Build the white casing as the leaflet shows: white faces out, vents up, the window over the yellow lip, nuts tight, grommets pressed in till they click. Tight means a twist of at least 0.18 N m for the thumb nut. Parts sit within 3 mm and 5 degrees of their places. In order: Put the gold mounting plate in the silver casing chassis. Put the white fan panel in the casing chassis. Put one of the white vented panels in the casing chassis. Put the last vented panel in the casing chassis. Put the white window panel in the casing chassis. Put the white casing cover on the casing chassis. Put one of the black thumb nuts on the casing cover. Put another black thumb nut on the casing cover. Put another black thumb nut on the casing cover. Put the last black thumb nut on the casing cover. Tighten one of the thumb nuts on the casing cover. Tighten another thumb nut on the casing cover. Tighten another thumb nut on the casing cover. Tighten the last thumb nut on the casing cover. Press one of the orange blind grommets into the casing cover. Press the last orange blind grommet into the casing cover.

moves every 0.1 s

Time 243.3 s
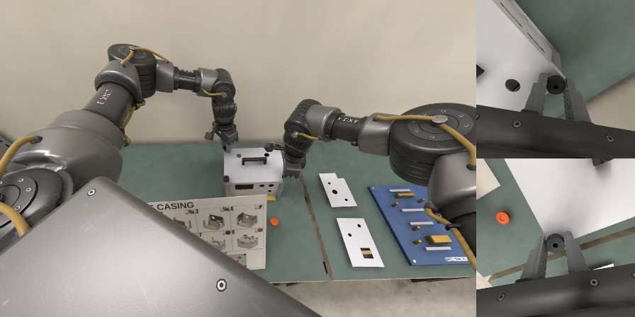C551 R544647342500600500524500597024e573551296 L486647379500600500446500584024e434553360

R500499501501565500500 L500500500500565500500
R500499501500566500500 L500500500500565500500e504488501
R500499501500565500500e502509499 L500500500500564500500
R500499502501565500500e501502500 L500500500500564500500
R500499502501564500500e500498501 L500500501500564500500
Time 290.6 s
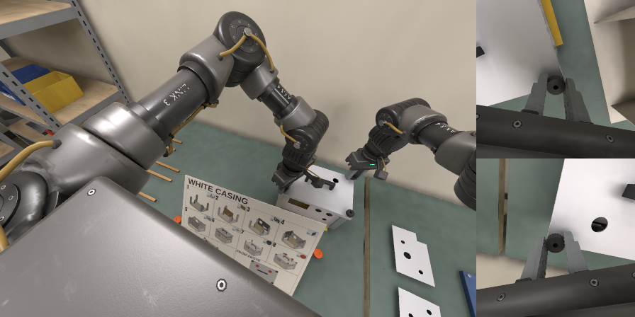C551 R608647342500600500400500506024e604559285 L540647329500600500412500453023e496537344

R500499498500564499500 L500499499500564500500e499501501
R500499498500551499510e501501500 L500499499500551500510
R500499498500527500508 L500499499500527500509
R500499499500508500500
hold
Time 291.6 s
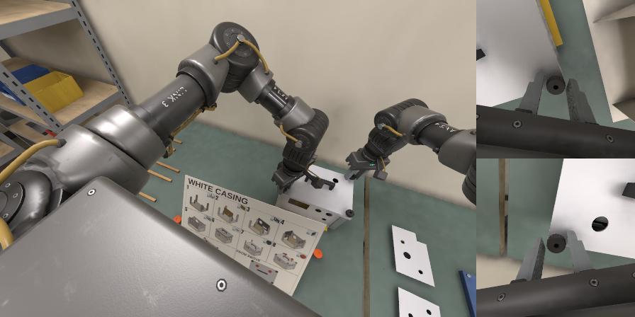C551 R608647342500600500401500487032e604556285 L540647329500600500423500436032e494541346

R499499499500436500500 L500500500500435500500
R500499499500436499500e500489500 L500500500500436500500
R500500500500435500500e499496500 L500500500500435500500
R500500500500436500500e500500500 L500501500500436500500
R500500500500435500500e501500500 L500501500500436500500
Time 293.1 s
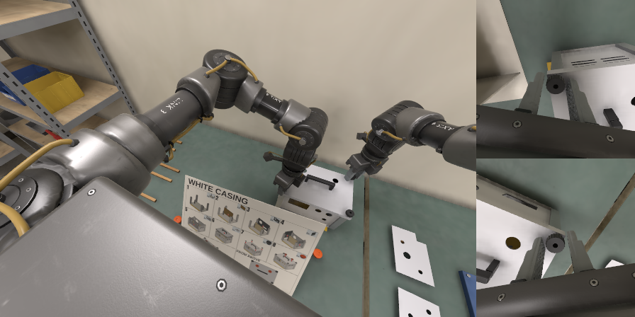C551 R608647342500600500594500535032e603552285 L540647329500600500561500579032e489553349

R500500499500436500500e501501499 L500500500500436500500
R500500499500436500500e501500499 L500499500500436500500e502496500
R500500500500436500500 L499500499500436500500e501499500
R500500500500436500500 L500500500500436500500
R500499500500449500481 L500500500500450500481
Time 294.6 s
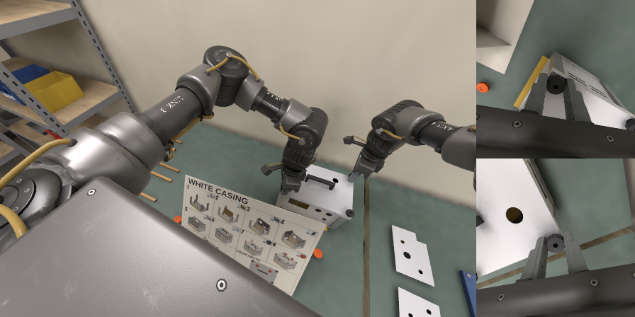C551 R608647342500600500567500574024e603553285 L540647329500600500519500598024e490551349

R500499500500564500500 L500500500500564500500
R500499500500564500500 L500500500500564500500e506484496
R500499500500565500500 L500500500500565500500
R500499500500564500500 L500500500500564500500
R500499500500564499500e500502499 L500500500500565501500e509484495
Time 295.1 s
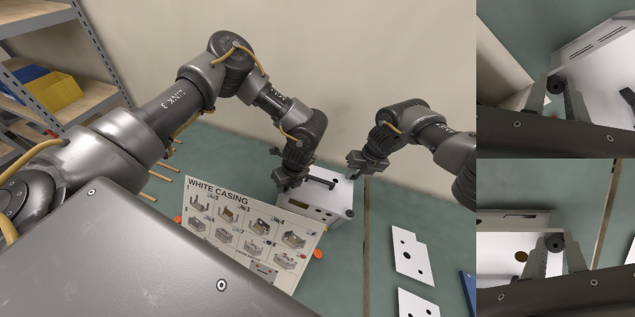C551 R608647342500600500596500471024e603559285 L540647329500600500596500526024e492545347

R500499500500564499500e501497499 L500500500500565501500
R500499500500564500500e501496499 L500500500500564501500
R500499500500565499500 L500500500500565501500
R500499500500564499500e500500499 L500500500500564500500e507491496
R500499499500565500500e500499500 L500500500500564500500e503493497
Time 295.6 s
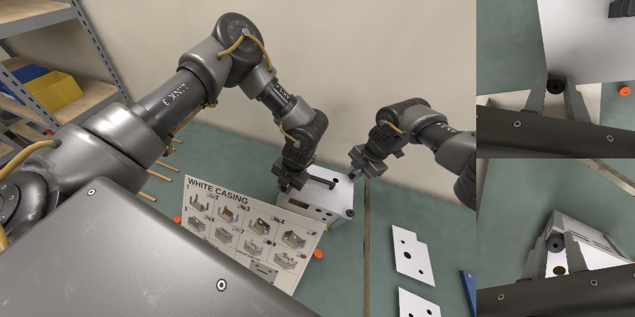C551 R608647342500600500516500401024e604559285 L540647329500600500566500424024e496537344

R500499499500564500500e500498500 L500500500500564500500e501501499
R500499499500564499500e500499500 L500500500500564500500
R500499499500565500500e500500500 L500499500500565500500e500501499
R500499499500564500500e501500500 L500499500500564500500e502501500
R500499499500564500500e501499500 L500499500500564500500e499503502
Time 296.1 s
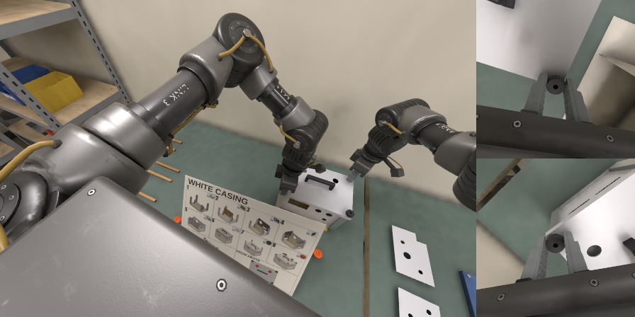C551 R608647342500600500419500442024e604559285 L540647329500600500462500408024e496537344

R500499499500552500500 L500499500500552500500
R500499499500528500500 L500499500500528500500
hold
hold
hold
R500499499500500499510 L500499500500500500510
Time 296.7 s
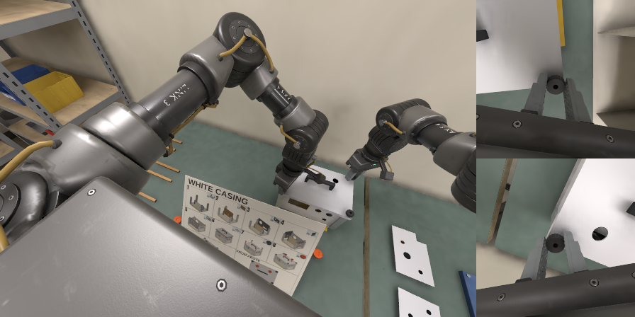C551 R608647342500600500403500474024e603559285 L540647329500600500431500427024e496537344

R500499499500500499508 L500499500500500500508
hold
L500500499
R500500500500487500500 L500500499500487500500
R500500500500465500500 L500500499500464500500
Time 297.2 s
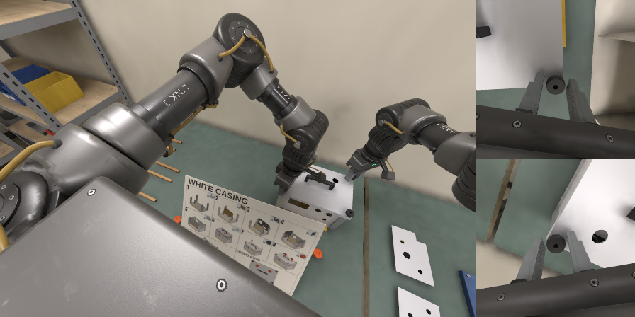C551 R608647342501600500405500469032e604559285 L540647329500600500436500423032e496537344

R500500500500448500500 L500500500500446500500
R500500500500441500500e502485501 L499501500500438500500
R500499500500440500500 L499500500500437500500
R499499499500441500500 L500500499501438500500
R499499500500441500500 L500500499501437500500e495513504
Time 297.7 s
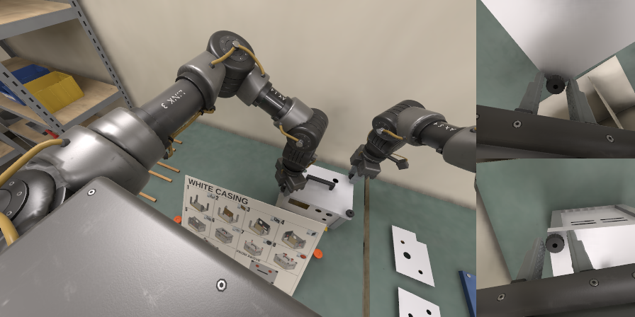C551 R608647342500600500482500402032e604553285 L541647329500600500542500409032e493544347

R500500500500441500500e499497500 L500500500500438500500
R501500500499441500500e498502502 L500500500500438500500
R501500500500441500500e501502499 L500500500500438500500
R499501500500440500500 L500501499500437500500
R500498500500441500500e501498500 L500498501500438500500
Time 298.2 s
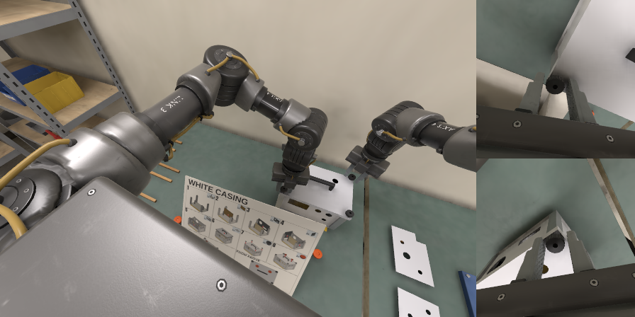C551 R608648342500600500576500434032e604552285 L540648329500600500600500495032e490551349

R499500499499440500500e498502501 L500501499500437500500e500509501
R500500500500441500500e501501500 L500500500500438500500e501501501
R500500500500440500500e500498500 L500500500500437500500e501500501
R501500500500441500500e501499501 L500500500500438500500e502499499
R500500500500440500500e501501500 L500500499500437500500
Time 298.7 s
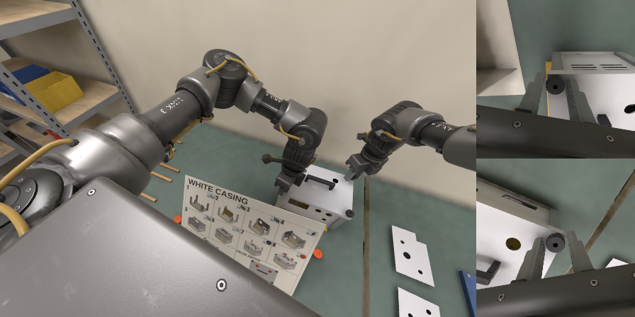C551 R608647342501600500598499522032e603552285 L540647329500600500560500580032e489553349

R500499500500441500500e501502499 L500499499500438500500e501498500
R500499499499440500500e499500500 L499500500500437500500
R500500500499441500500e498500501 L500499500500438500500e501497499
R499501500500453500481 L499501499500451500481e502497500
R500499500500475500500 L500499500500474500500
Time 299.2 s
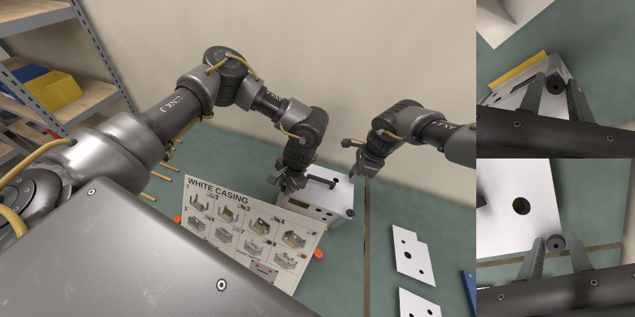C551 R608646342501600500532500595032e604551285 L540647329500600500458500591025e490552349

hold
hold
hold
hold
R500500499500513500500 L501499500500513500500
R500500500500537500500 L501499500500537500500
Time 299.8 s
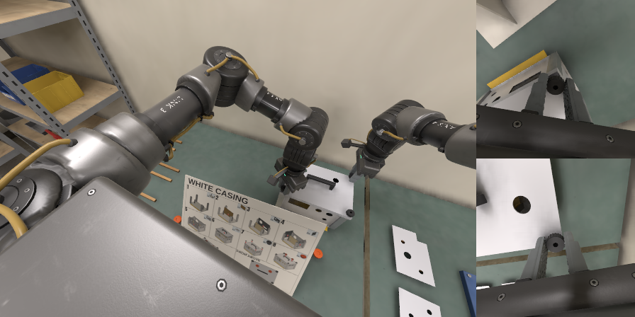C551 R608646342501600500541500591024e604550285 L540647329500600500467500594023e490552349

R500500500500556500500 L501499500500556500500e505486497
R500500500501564500500 L501499500500564500500
R500500500501565500500 L501499500500566500500
R500500500501564500500 L500499500500564500500e505484496
R500500500501565500500 L500499500500565500500
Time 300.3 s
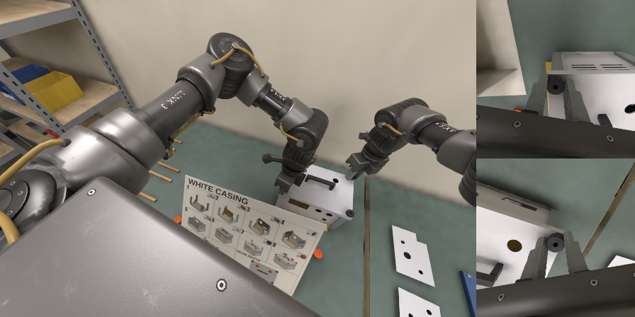C551 R608647342500600500599500516024e604557285 L540647329500600500560500580023e492545348

R500500500501564500500e501506500 L500499500500564500500
R500500500500564500500e499498500 L500499500500564500500
R500500500500564500500 L500499500500565500500
R500500500500565500500e501500499 L500499499500565501500e510484493
R500500500500565500500e501497499 L500499500500565501500e507490496
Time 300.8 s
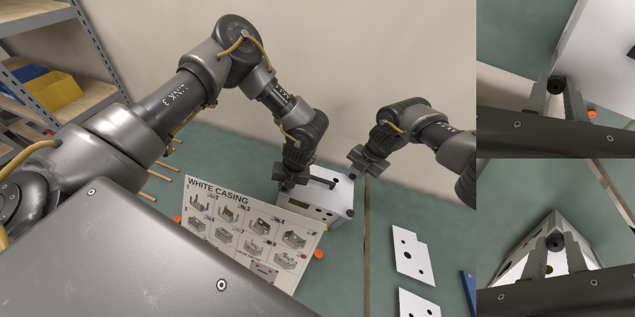C551 R608647342500600500549500413024e604559285 L540647329500600500595500470023e495538345

R501500499500565499500 L500499499500564500500
R501500499500565499500e501501499 L500499500500565500500e501500501
R501500499500564500500e502500499 L500499500500564501500e502499500
R501500499500564500500e501499500 L500499500500564500500e500501501
R500500499500565499500e500501500 L500499500500565500500e501501501
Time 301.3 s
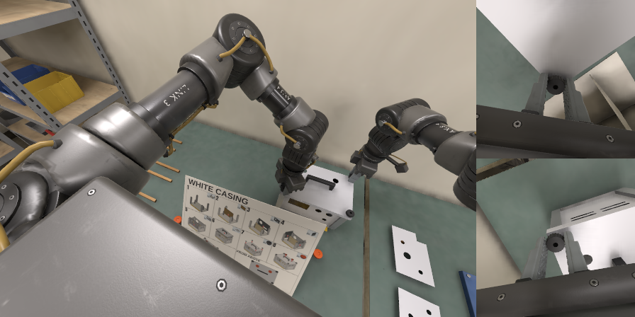C551 R608647342500600500452500412024e604559285 L541647329500600500525500403023e496537344

R500500499500565499500e501500499 L500499500500565500500e501500501
R500500499500564499500e502499499 L500499500500564500500e501499501
R500500499500565499500e501499499 L500499500500565500500e502498500
R500500499500565499500e501500499 L500499500500565500500e500501502
R500500499500564499500e500499499 L500499500500564500500
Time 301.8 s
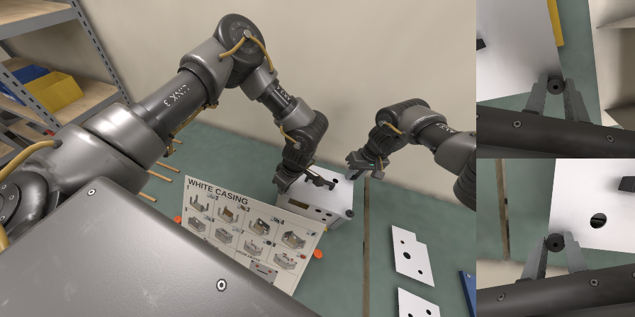C551 R608647342500600500401500516024e604559285 L540648329500600500417500444023e496537344

R500500499500565499500 L500499500500564500500e500500500
R500500499500565499500 L500499500500565500500
R500500499500551499510 L500499500500551500510
R500500499500527500508 L500499500500527500509
hold
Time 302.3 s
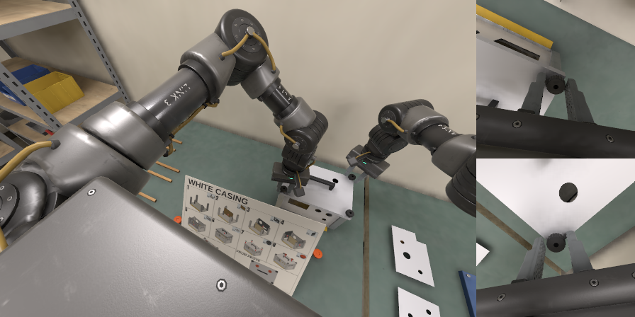C551 R608647342500600500443500582031e603561285 L540648329500600500402500520028e497535343

hold
R500500500500486499500 L500500500500487500500
R500500500500462499500e502491502 L500500500500463500500
R500499500500443500500 L500500499500444500500
R500499500499437500500 L499500500500436500500
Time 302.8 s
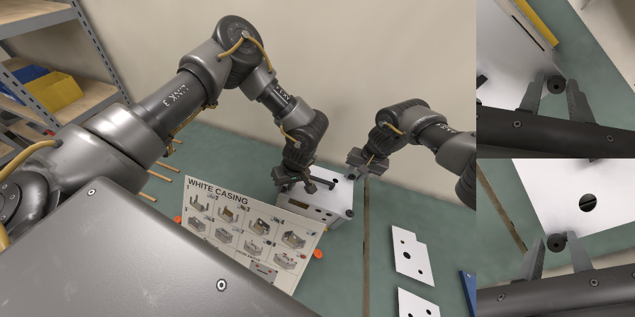C551 R608647342500600500409500541032e604559285 L541647329500600500405500468032e496538345

R499499500499436500500 L499500500500435500500
R499499500500435500500 L500500500500435500500
R500500500500436500500e501485500 L500500499500437500500
R501500500500435500500 L500500499500435500500
R500500499499436500500e498493502 L500499500500435500500
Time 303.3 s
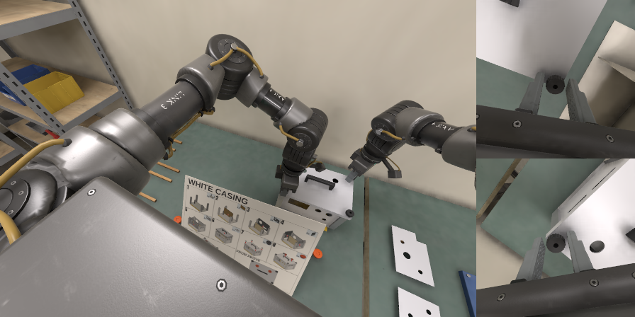C551 R608647342501600500424500435032e603552285 L540647329500600500489500401032e492546348

R500499500500436500500e501499499 L500500500500436500500
R500500500500436500500e502502499 L500500500500436500500
R500500500500436500500e501500499 L500500500501436501500
R499501499499436500500e499502501 L499501499500436501500e498512500
R500499500500436500500e500499499 L500500500500436500500e500502501
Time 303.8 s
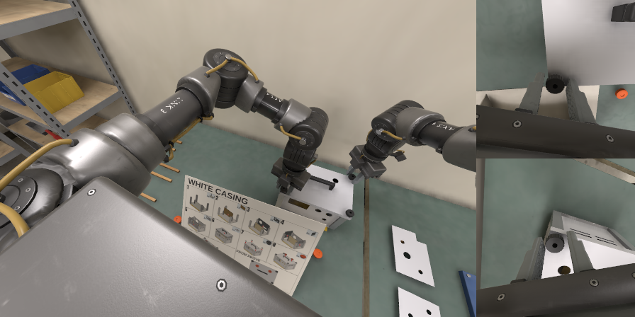C551 R608647342500600500524500403032e604552285 L540647329500600500584500446032e489553349

R500499500500435500500e501498500 L500500500500435500500
R500500500500435500500e501500501 L500500500501435500500e501498500
R499500500499436500500e498501502 L500500499500436500500
R500499500500436500500e500500499 L500498500500436500500e501496500
R500500500500436500500e501501500 L499500500500436500500e500499501
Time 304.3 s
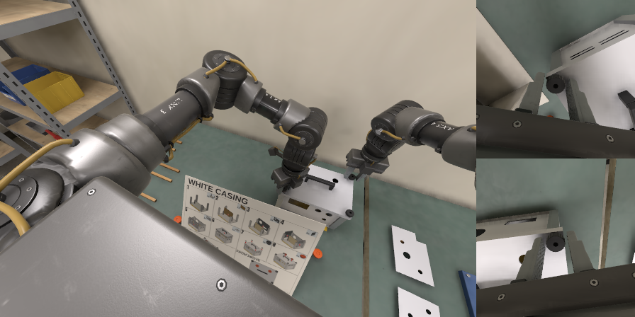C551 R608648342500600500598500479032e604553285 L540648329500600500585500552032e489555349

R501500500500435500500e501500500 L500500500501435500500e502495499
R500501499499435500500e499502501 L500502499500435500500e502501499
R500498501500435500500e500499500 L501499500500435500500e500500501
R499500500500436500500e501499500 L500500500500436500500e500501501
R500500500500436500500 L499499500500436500500
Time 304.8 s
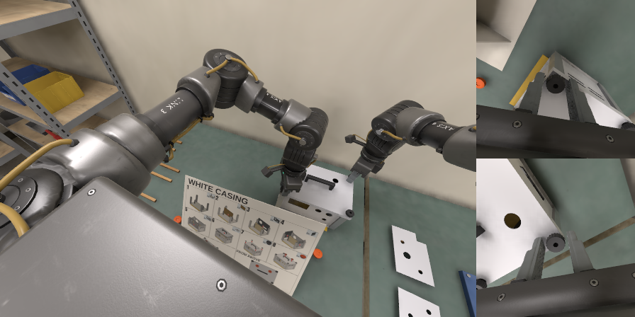C551 R608647342501600500561500579032e604552285 L541647329500600500490500599032e490553349

R500500500499449500500e498497502 L499500499500449500500e498505501
R500499499499473500500 L499500499500473500500
hold
hold
hold
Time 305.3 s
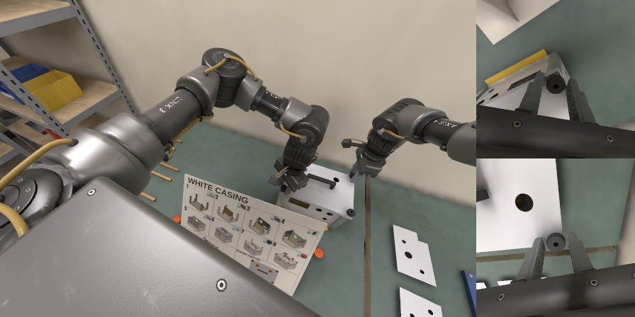C551 R608645342501600500529500596032e604549285 L540645329500600500456500590032e489552349

hold
L500500500
R500500500500500500481 L500500500500500500482
hold
R500500500 L500500500
hold
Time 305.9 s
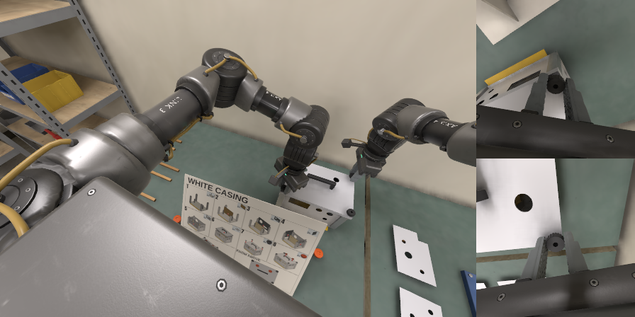C551 R608645342501600500530500596024e604549285 L540645329500600500456499590023e489553349

hold
hold
R500500500500513500500 L500500500500513500500
R500500500500535500500 L500500500499536500500
R500500500501553500500 L500500500499555500500
R500500500501560500500 L500500500500562500500e504485498
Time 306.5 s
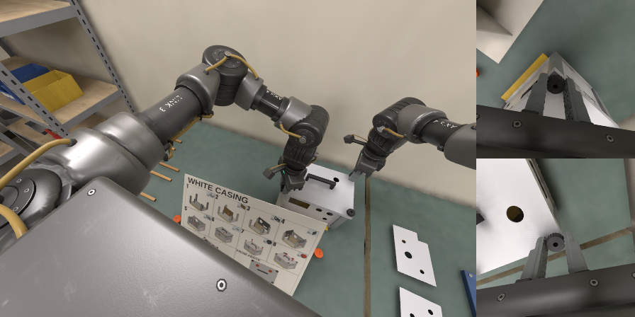C551 R608645342501600499565500576024e604552285 L540645329500600500497500600023e490551349

R500500500501561500500 L500500500500563500500
R500500500501561500500 L500500500500563500500
R500500500501560500500 L500500500500562500500e505486496
R500500500501561500500e502506499 L500500500500563500500
R500500500500561500500e500501500 L500500500500563500500
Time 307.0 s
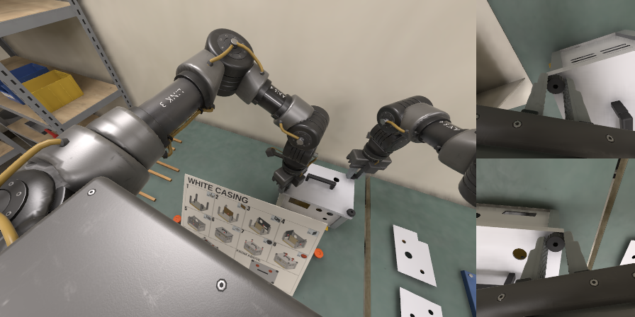C551 R608646342500600500598500480024e604558284 L540646329500600500587500549023e492543347

R500500500500561499500e499498500 L500500500500563500500
R500500500500561499500e500499500 L500500500500563500500
R500500500500561500500e500500500 L500500500500563500500
R501500500500561500500e499501500 L500500500501563500500
R501500500500561499500e500499500 L500500500501562500500e505494497
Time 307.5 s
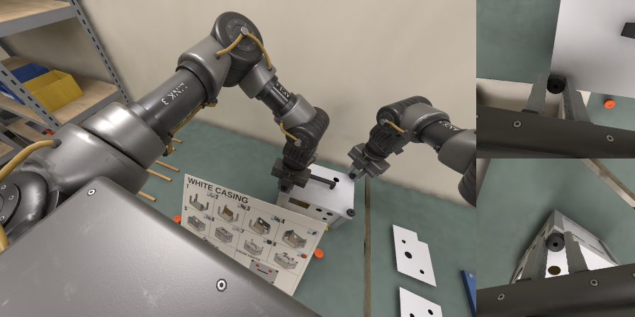C551 R608646342500600500530500405024e604557285 L541646329500600500583500444023e496536344

R501500500500561499500 L500500500500563500500
R501500499500561500500e501500499 L500500500500563501500e500501499
R501500499500561500500e501498500 L500499500500564500500
R501500499500560500500e501497500 L500499500500562500500e499501501
R500500499500562500500e500499500 L500499500500563500500e500501500
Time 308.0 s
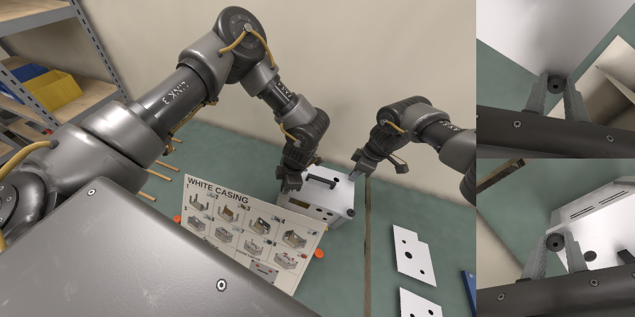C551 R608645342500600500431500427024e604557285 L540646329500600500488500401023e496535344

R500500499500561500500 L500499500500562500500e498503502
R500500499500561500500e501500500 L500499500500564500500
R500500499500561499500 L500499500500563500500e501500499
R500500499500561499500e500498500 L500499500500563501500e499502502
R500500499500561500500 L500499500500562501500e498502502
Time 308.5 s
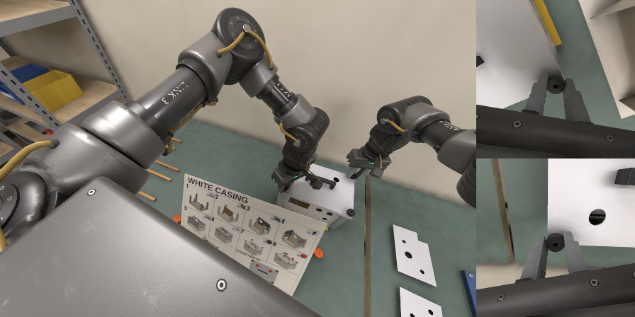C551 R608645342500600500403500524024e604557284 L540646329500600500407500464023e496536344

R500500499500549500510 L500499500500550501510
R500499499500526500508 L500499500500527501509
hold
hold
R499500500500486500500 L500500499500486500500
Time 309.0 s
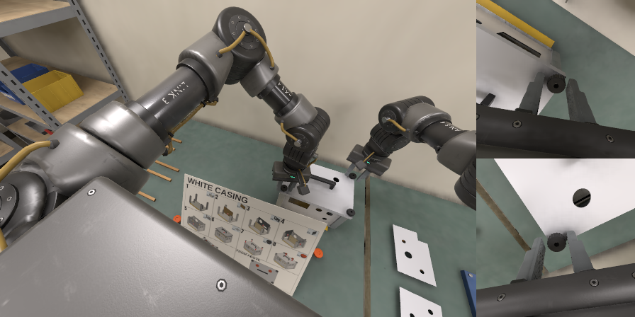C551 R608645342500600500423500564032e604559285 L540645329499600500400499509032e496535344

R499500501500463500500 L500500500500463500500
R500500501500444500500e500488502 L500500500500444500500
R500499500500437500500 L499500500500437500500
R500500499500436500500 L499501500500436500500
R500499499500436500500 L500500500501436500500
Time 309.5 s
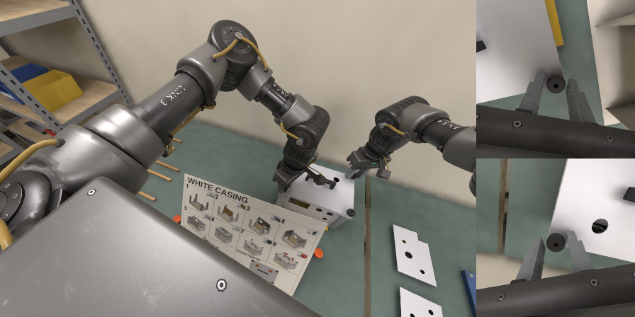C551 R608645342500600500402500482032e605553285 L540645329500600500429499429032e493541347

R500500500500435500500 L500500499501435500500e496511504
R500500500500436500500e499494501 L500500499501435500500
R499500500500435500500 L500500500500435500500
R500500500500436500500e500501499 L500501500500436500500
R500498501500435500500e499500500 L500499501500435500500
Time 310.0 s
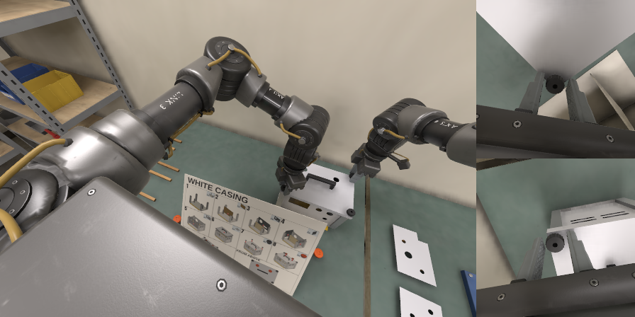C551 R608645342500600500474500403032e604550285 L541645329500600500533500406032e490548349

R500501499500436500500e502502500 L500500499501435500500
R500500500500435500500e500500501 L500500499501435500500e499507502
R500500500500436500500e499500499 L500500499500437500500e501503500
R500499500500436500500e500500500 L500500500500436500500e500501500
R500499500500435500500e500499499 L500500500500435500500e501499501
